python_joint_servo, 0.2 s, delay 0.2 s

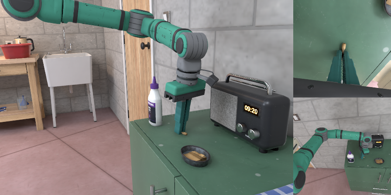R joints -6 80 101 95 -82 -89 -18, 504 -332 814, -5 17 -98, -96 -29 0, 5. Camera 163 -1009 1129, 31 91 -26, 94 -33 -3
arm.servo_j([-0.098, 1.399, 1.766, 1.661, -1.435, -1.561, -0.317])
arm.gripper.move(0.005)

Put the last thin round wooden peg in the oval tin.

arm.servo_j([-0.095, 1.412, 1.747, 1.671, -1.448, -1.574, -0.311])
arm.gripper.move(0.000)
